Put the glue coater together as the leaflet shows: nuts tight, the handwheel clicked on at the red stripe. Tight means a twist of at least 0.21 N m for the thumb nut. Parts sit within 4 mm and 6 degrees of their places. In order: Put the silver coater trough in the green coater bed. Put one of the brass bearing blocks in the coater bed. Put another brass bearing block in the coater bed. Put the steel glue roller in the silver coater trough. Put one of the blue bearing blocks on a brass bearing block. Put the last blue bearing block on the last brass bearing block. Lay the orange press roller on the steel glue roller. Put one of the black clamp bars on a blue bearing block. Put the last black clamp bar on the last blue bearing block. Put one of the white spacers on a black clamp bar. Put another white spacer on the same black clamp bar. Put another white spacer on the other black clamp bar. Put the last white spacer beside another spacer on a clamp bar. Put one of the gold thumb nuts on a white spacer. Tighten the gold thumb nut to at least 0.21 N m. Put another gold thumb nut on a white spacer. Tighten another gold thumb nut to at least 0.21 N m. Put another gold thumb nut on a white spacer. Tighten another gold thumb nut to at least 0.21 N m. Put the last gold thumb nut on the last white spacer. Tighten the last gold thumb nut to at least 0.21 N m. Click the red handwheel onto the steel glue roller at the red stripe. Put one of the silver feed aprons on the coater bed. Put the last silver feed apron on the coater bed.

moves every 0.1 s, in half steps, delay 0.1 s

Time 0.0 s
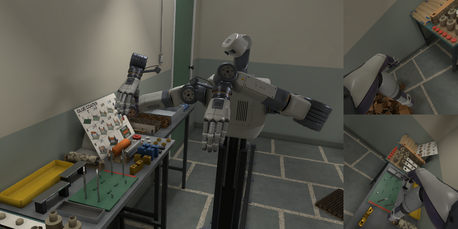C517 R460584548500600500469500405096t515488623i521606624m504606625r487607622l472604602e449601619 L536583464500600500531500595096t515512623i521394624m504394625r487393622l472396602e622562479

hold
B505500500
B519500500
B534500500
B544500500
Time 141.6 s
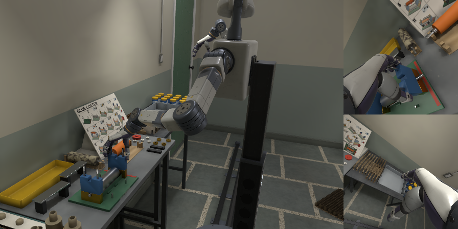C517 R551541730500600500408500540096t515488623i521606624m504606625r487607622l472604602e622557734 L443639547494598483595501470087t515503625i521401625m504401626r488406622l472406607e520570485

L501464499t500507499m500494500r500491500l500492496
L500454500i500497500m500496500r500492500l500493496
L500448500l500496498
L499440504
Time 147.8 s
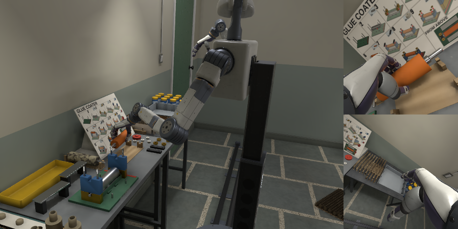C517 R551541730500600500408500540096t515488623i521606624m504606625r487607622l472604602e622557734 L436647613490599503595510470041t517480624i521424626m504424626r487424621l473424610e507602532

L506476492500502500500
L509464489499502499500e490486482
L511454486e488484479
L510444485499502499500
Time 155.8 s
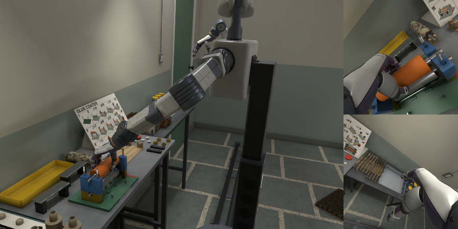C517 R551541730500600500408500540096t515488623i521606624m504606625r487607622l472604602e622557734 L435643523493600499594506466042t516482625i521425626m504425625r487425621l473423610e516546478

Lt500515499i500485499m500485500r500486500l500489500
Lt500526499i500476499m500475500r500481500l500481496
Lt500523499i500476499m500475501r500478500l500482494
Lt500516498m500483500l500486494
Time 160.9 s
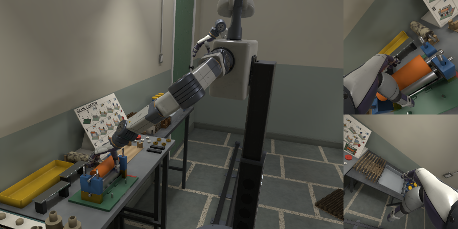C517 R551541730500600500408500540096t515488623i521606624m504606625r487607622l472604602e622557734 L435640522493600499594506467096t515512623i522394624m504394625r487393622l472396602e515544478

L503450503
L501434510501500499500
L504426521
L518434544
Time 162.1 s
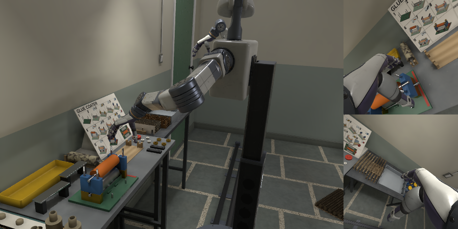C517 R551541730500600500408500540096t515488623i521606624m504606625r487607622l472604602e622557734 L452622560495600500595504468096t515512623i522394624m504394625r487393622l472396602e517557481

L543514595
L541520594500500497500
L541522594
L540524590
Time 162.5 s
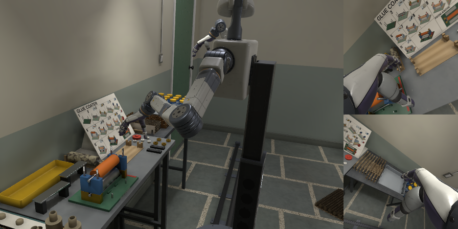C517 R551541730500600500408500540096t515488623i521606624m504606625r487607622l472604602e622557734 L461626580497600500595503468096t515512623i522394624m504394625r487393622l472396602e517581494

L540524590
L541526588
L546530590500500497500
L544530591e505558585
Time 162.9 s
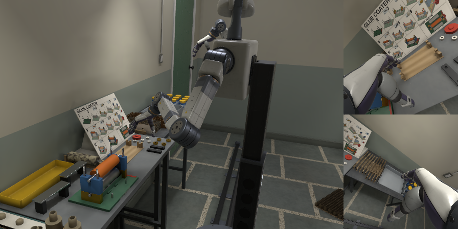C517 R551541730500600500408500540096t515488623i521606624m504606625r487607622l472604602e622557734 L470632599498600500595502468096t515512623i522394624m504394625r487393622l472396602e518597511

L540532590e505550585
L536542585e512544581
L533552580501498499500e518538572
L528562563
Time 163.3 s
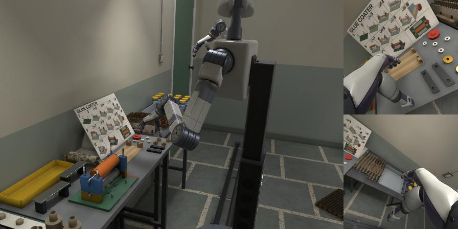C517 R551541730500600500408500540096t515488623i521606624m504606625r487607622l472604602e622557734 L478640617498600500595502469096t515512623i522394624m504394625r487393622l472396602e520607528

L521568544
L512566524
L507558510
L503544503
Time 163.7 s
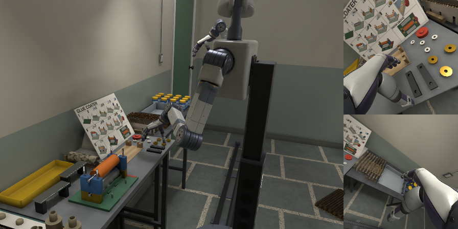C517 R551541730500600500408500540096t515488623i521606624m504606625r487607622l472604602e622557734 L481654623499600500595501469096t515512623i522394624m504394625r487393622l472396602e524610534

L500532500
L500516500
L501506499
hold
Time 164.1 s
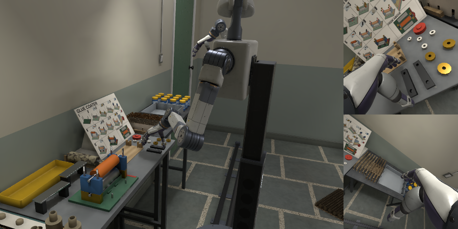C517 R551541730500600500408500540096t515488623i521606624m504606625r487607622l472604602e622557734 L481658624499600501595502469096t515512623i522394624m504394625r487393622l472396602e526611534

hold
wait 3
L497500500
hold
hold
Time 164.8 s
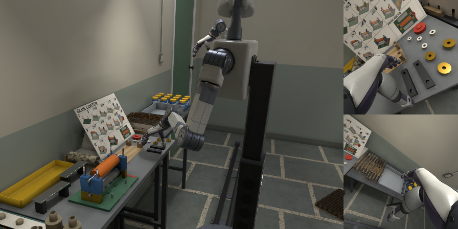C517 R551541730500600500408500540096t515488623i521606624m504606625r487607622l472604602e622557734 L481658623499600501595502469096t515512623i522394624m504394625r487393622l472396602e525611534

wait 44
L500504500
L503508500
L503510500
L503510500
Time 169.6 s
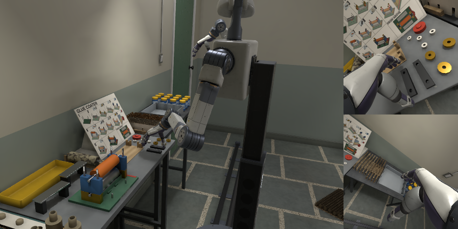C517 R551541730500600500408500540096t515488623i521606624m504606625r487607622l472604602e622557734 L481659623499600501595502469096t515512623i522394624m504394625r487393622l472396602e526611534

L501510501
L500510500
L500512500
L500512500e494498500
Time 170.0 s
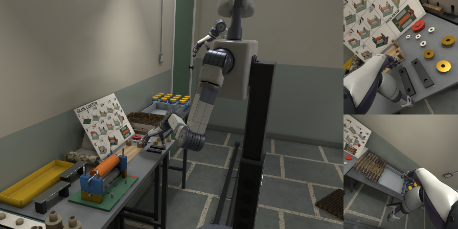C517 R551541730500600500408500540096t515488623i521606624m504606625r487607622l472604602e622557734 L481662623499600501595502469096t515512623i522394624m504394625r487393622l472396602e526611534

L501512501
L499510501
L500512500
L500510500
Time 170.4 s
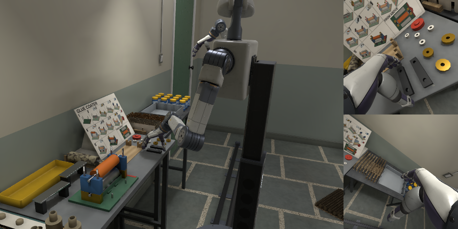C517 R551541730500600500408500540096t515488623i521606624m504606625r487607622l472604602e622557734 L481664623499600501595502469096t515512623i522394624m504394625r487393622l472396602e526611534

L500508500
L500508500
L500508500
L501506501
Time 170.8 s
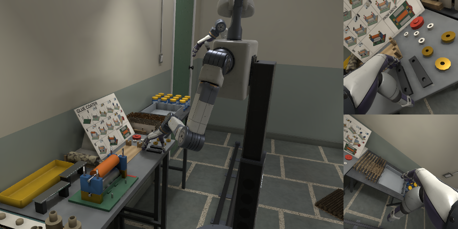C517 R551541730500600500408500540096t515488623i521606624m504606625r487607622l472604602e622557734 L481666623499600501595502469096t515512623i522394624m504394625r487393622l472396602e526611534

hold
L500502500
L500504500
L501504499
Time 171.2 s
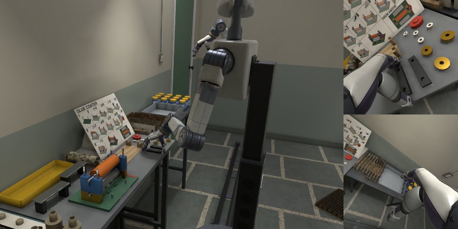C517 R551541730500600500408500540096t515488623i521606624m504606625r487607622l472604602e622557734 L481667624499600501595502469096t515512623i522394624m504394625r487393622l472396602e527611535

L501504499
hold
L500500500m501501500
hold
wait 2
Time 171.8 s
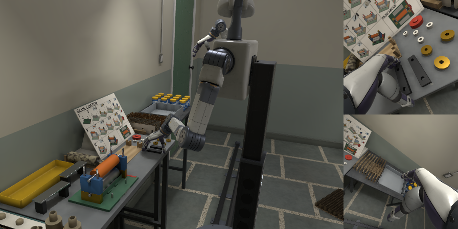C517 R551541730500600500408500540096t515488623i521606624m504606625r487607622l472604602e622557734 L482667623498600501595502469096t515512623i522394624m504393625r487393622l472396602e527611534

hold
Lm500501501
hold
hold
hold
hold
hold
hold
hold
hold
hold
Lm500501500
hold
hold
hold
hold
hold
Lm500501500
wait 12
Lt500492502i499507502m500505500r500505500l500503502
Lt500488502i499516502m500512500r500512500l501509505
Lm500513500r500512500
Li500503499m500511500r500505500l501508504
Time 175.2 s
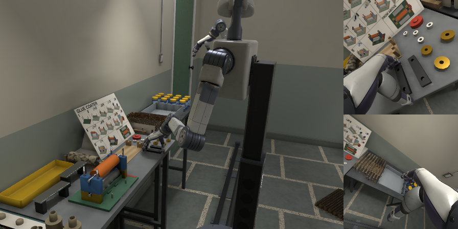C517 R551541730500600500408500540096t515488623i521606624m504606625r487607622l472604602e622557734 L482666624498600501595502469087t515505624i521405626m504401625r487402622l472402606e527611535

Lt500499500i500496499m500506500r500505500l500502501
Lt500492501i500503500m500501500r500505500l500503501
Lt500478502i500511502m500505501
Lt501464499i500518501m500509500
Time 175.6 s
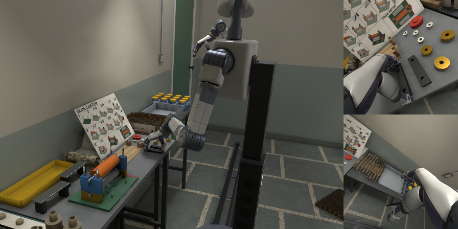C517 R551541730500600500408500540096t515488623i521606624m504606625r487607622l472604602e622557734 L482666624498600501595502469085t515504624i521405625m504405625r487409622l473407608e527611535

Lt501461498i500519501m500511500
Li499520501m500513500l500501500
Li499521501
hold
L499502499
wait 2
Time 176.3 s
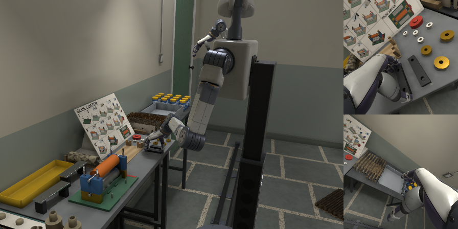C517 R551541730500600500408500540096t515488623i521606624m504606625r487607622l472604602e622557734 L482666623499600501595501469082t515501625i521404625m504404625r487410622l473409608e527611534

L499490499
L499478499
L497464500
L497454497
L494444489
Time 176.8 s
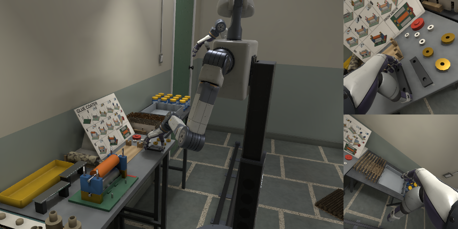C517 R551541730500600500408500540096t515488623i521606624m504606625r487607622l472604602e622557734 L482661623499600501595502469081t515500625i521404625m504403625r487410622l473409608e526611534

L489438477
L481436460
L474440445e475474449
L468444428e472464435
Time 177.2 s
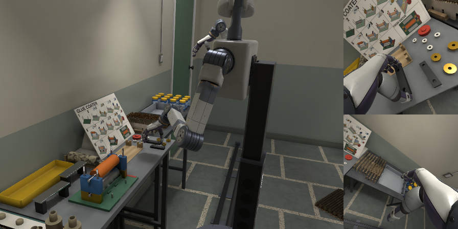C517 R551541731500600500408500540096t515488623i521606624m504606625r487607622l472604602e622557734 L479648617498600501595502469081t515500625i521404625m504403625r487410622l473409608e522607526

L464448420e477458428
L463448416e481450423
L463446416e482444425
L463446413500498500500e484436421
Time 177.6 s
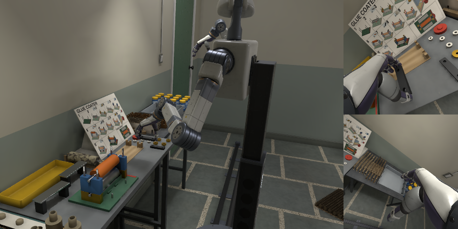C517 R551541730500600500408500540096t515488623i521606624m504606625r487607622l472604602e622557734 L471637600498600501595502469081t515500625i521404625m504403625r487410622l473409608e518597510

L463452413
L461456412
L463460413
L463468410
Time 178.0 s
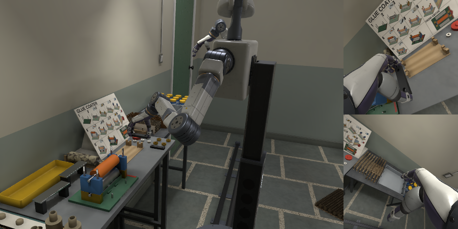C517 R551541730500600500408500540096t515488623i521606624m504606625r487607622l472604602e622557734 L463627582498600501595502470081t515500625i521404625m504403625r487410622l473409608e516580493

L463472408
L462480403
L460486399
L460494405e476334467
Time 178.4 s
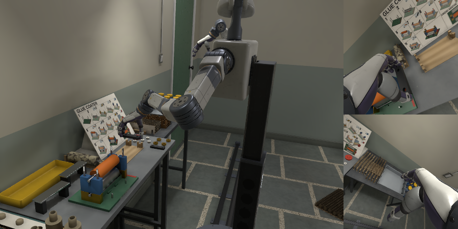C517 R551541730500600500408500540096t515488623i521606624m504606625r487607622l472604602e622557734 L455621562498600501595502470081t515500625i521404625m504403625r487410622l473409608e517554480

L459496412e453318495
L457498416e450336521
L456496409e469372525
L459496403e488412520
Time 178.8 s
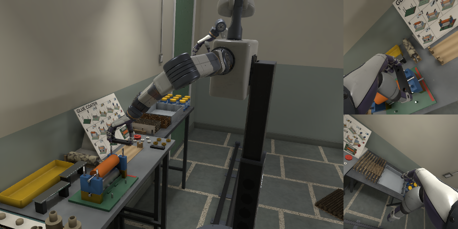C517 R551541730500600500408500540096t515488623i521606624m504606625r487607622l472604602e622558734 L446621543499600501595502470081t515500625i521404625m504403625r487410622l473409608e508521481

L459492401
L460496399
L459498401
L460498408
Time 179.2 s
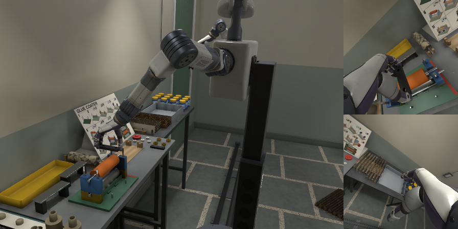C517 R551541730500600500408500540096t515488623i521606624m504606625r487607622l472604602e622557735 L438620522499600501595502470081t515500625i521404625m504403625r487410622l473409608e508511484

L461498415
L468500425
L475500435
L482508450
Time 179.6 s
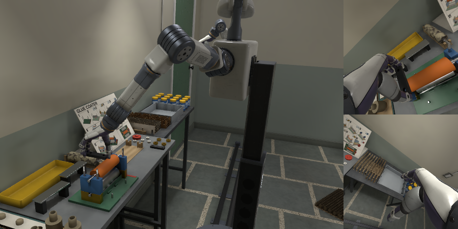C517 R551541730500600500408500540096t515488623i521606624m504606625r487607622l472604602e622557734 L430620505499600501595502470081t515500625i521404625m504403625r487410622l473409608e504509486

L486516463
L493522479
L496520493
L499514499
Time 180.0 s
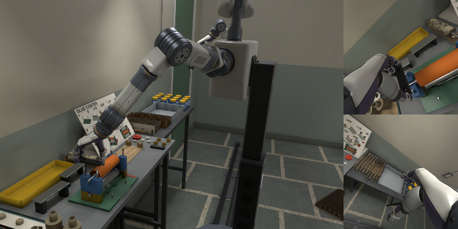C517 R551541730500600500408500540096t515488623i521606624m504606625r487607622l472604602e622557734 L428623498499600501595502470081t515500625i521404625m504403625r487410622l473409608e503513486

hold
hold
hold
hold
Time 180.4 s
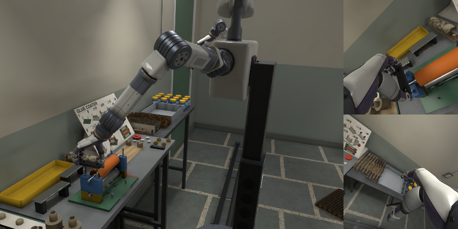C517 R551541730500600500408500540096t515488623i521606624m504606625r487607622l472604602e622557735 L428624498499600501595502470081t515500625i521404625m504403625r487410622l473409608e503514486

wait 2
L497502500
L496506499
L496510499
L499512499
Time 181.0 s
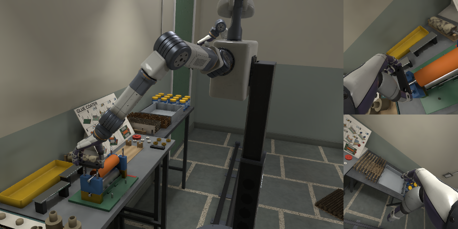C517 R551541730500600500408500540096t515488623i521606624m504606625r487607622l472604602e622557735 L427625498499600501595502470081t515500625i521404625m504403625r487410622l473409608e502515486

L500512500
L501512499
L501512499
L500512500
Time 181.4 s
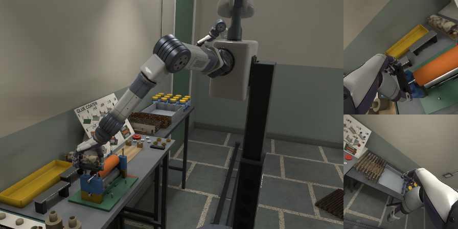C517 R551541730500600500408500540096t515488623i521606624m504606625r487607622l472604602e622557735 L427628498499600501595502470081t515500625i521404625m504403625r487410622l473409608e502518486

L499510501
L499510501t502465498m501514499
L500512500
L501512499
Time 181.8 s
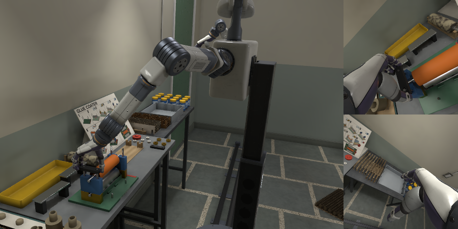C517 R551541730500600500408500540096t515488623i521606624m504606625r487607622l472604602e622557735 L427630498499600501595502470081t515500625i521404625m504404625r487410622l473409608e502520485

L501512499
L500512500
L500512500
L500512500
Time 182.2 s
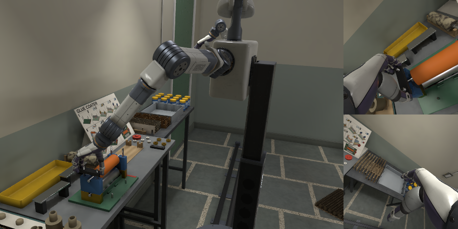C517 R551541730500600500408500540096t515488623i521606624m504606625r487607622l472604602e622557735 L427633498499600501595502470081t515500625i521404625m504404625r487410622l473409608e502522485

L500512500
L500512500
L499508501
L499506501
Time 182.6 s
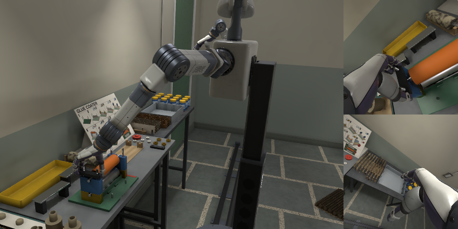C517 R551541730500600500408500540096t515488623i521606624m504606625r487607622l472604602e622557735 L427635498499600501595502470081t515500625i521404625m504404625r487410622l473409608e502525485

L499504501
L500506500
L500506500
L500506500
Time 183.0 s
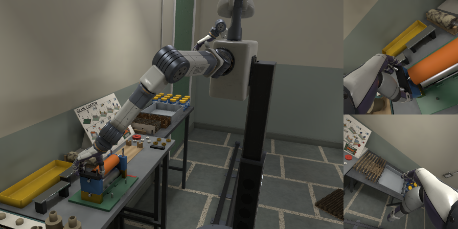C517 R551541730500600500408500540096t515488623i521606624m504606625r487607622l472604602e622557735 L427636498499600501595502470081t515500625i521404625m504404625r487410622l473409608e502526485

L499504501
L500504500
hold
hold
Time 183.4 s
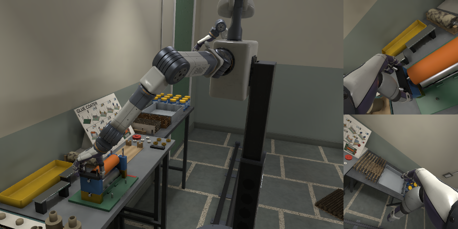C517 R551541730500600500408500540096t515488623i521606624m504606625r487607622l472604602e622557734 L427637498498600501595502470081t515500625i521405625m504404625r487410622l473409608e502526485

Lt502470499i499518501m500512500l500502501
Lt501487501i500508501m500505500l500500501
Lt500501500i500499500m500499500r500499500l500499500
Lt500503500i500497500m500497500r500497500l500497499
Lt500504500i500496500m500495500r500495500l500495498
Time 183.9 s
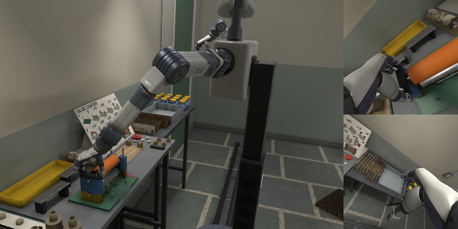C517 R551541730500600500408500540096t515488623i521606624m504606625r487607622l472604602e622557734 L427637498498600501595502470086t516503624i521402625m504402625r487409622l473409609e502526485

L500502500t500510499i500494500m500490500r500487500l500487494
Li500495499m500493500l500490495
Lt500505499i500495499r500492500l499492496
L500500500r500495500
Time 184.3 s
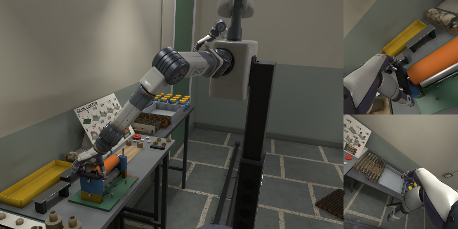C517 R551541730500600500408500540096t515488623i521606624m504606625r487607622l472604602e622557735 L427637498498600501595502470096t515512623i521396624m504394625r487396622l473397603e502527485

hold
hold
hold
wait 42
L500492500
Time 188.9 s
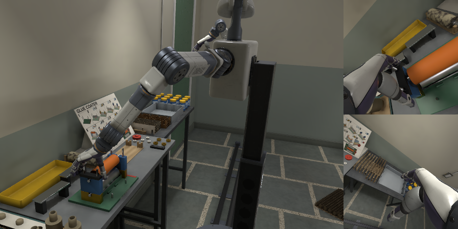C517 R551541730500600500408500540096t515488623i521606624m504606625r487607622l472604602e622557735 L427637498498600501595502470096t516512623i521394624m504394625r487393622l472395602e502527485

L500480503
L497464503
L499450501
L506444511
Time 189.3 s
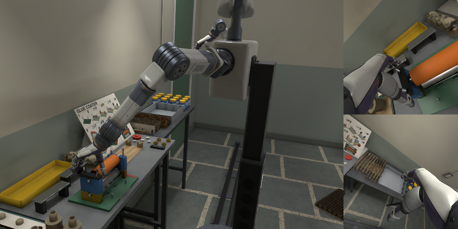C517 R551541730500600500408500540096t515488623i521606624m504606625r487607622l472604602e622557734 L427630498498600501595502470096t516512623i521394624m504394625r487393622l472395602e502520485

L515444533
L525458557
L534480581
L539498594
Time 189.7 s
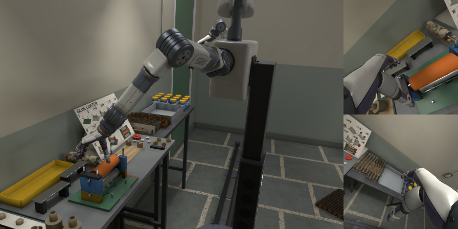C517 R551541730500600500408500540096t515488623i521606624m504606625r487607622l472604602e622557734 L432622509498600501595502470096t516512623i521394624m504394625r487393622l472395602e506512485

L538502599e519524482
L538500599
L538498597
L538498597
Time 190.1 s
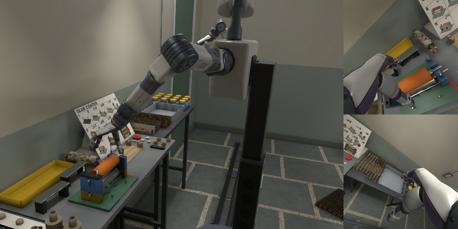C517 R551541730500600500408500540096t515488623i521606624m504606625r487607622l472604602e622557734 L440622530498600501595502470096t516512623i521394624m504394625r487393622l472395602e509518481

L540498601500502500500
L541500599
L541502597
L540506592
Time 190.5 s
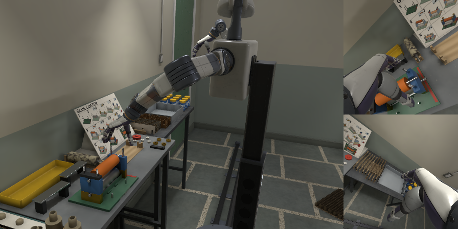C517 R551541731500600500408500540096t515488623i521606624m504606625r487607622l472604602e622557734 L448622551498600500595502470096t516512623i521394624m504394625r487393622l472395602e513541478

L541508594
L543512598
L540514598
L538518597
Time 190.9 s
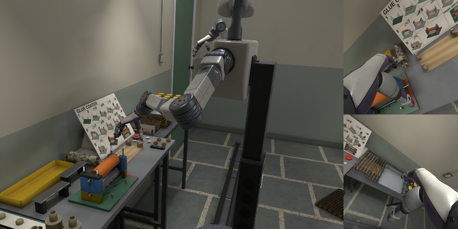C517 R551541730500600500408500540096t515488623i521606624m504606625r487607622l472604602e622557734 L457624571498600501595502470096t516512623i521394624m504394625r487393622l472395602e516571487

L537520595
L540522595
L543522592
L544524594e498570586
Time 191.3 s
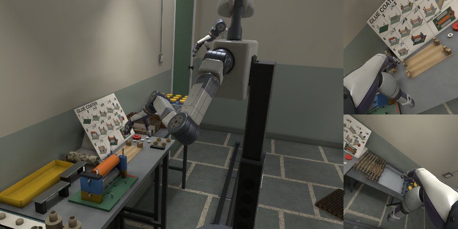C517 R551541730500600500408500540096t515488623i521606624m504606625r487607622l472604602e622557734 L466628591498600501595502469096t516512623i521394624m504394625r487393622l472395602e516591504

L543526595e499562588
L541526597
L540524595
L540524595
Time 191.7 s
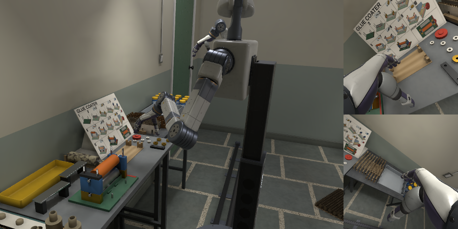C517 R551541730500600500408500540096t515488623i521606624m504606625r487607622l472604602e622557734 L474634611499600500595502470096t516512623i521394624m504394625r487393622l472395602e517604523

L540526595
L540536590500502500500e513528582
L537548581e515520569
L530562563e519516551
